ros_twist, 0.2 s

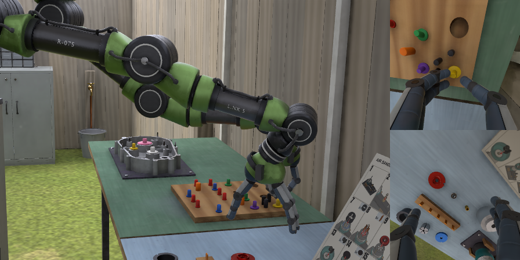R 708 -237 133, 0 -1 -100, 94 -34 0, 126, tips 0 -75 146, 12 74 147, -12 74 147. L 772 186 62, -8 -2 -100, 92 37 -8, 18, tips 0 18 145, 12 -17 147, -12 -17 147. Base. Camera 668 -1392 567, -10 97 -20, 99 11 3

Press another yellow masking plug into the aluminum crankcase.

right_twist: {linear: {x: 0.000, y: 0.000, z: 0.000}, angular: {x: 0.00, y: 0.00, z: 0.00}}
right_gripper: {position: 0.126}
right_thumb: {thumb_x: 0.000, thumb_y: 0.000, thumb_z: 0.000}
right_index: {index_x: 0.000, index_y: 0.000, index_z: 0.000}
right_middle: {middle_x: 0.000, middle_y: 0.000, middle_z: 0.000}
left_twist: {linear: {x: 0.003, y: -0.002, z: -0.031}, angular: {x: 0.00, y: 0.00, z: 0.00}}
left_gripper: {position: 0.018}
left_thumb: {thumb_x: 0.000, thumb_y: 0.000, thumb_z: 0.000}
left_index: {index_x: 0.000, index_y: 0.000, index_z: 0.000}
left_middle: {middle_x: 0.000, middle_y: 0.000, middle_z: 0.000}
cmd_vel: {linear: {x: 0.000, y: 0.000}, angular: {z: 0.00}}
